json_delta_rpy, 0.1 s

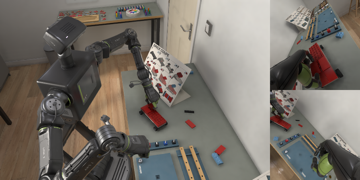R 441 -270 325, 0 0 -100, 77 64 0, 0, tips 17 37 106, 18 57 108, 6 43 74, -10 40 66, -22 39 60. L 383 215 72, 1 -2 -100, -75 66 -2, 27, tips 17 -18 107, 16 -75 108, 7 -45 63, -10 -42 56, -22 -42 51. Base. Camera 585 -675 1061, -24 70 -68, 96 28 -5

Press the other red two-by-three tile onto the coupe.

{"left": {"position": {"x": 0.3, "y": -1.3, "z": -2.0}, "grip": 0.13}}
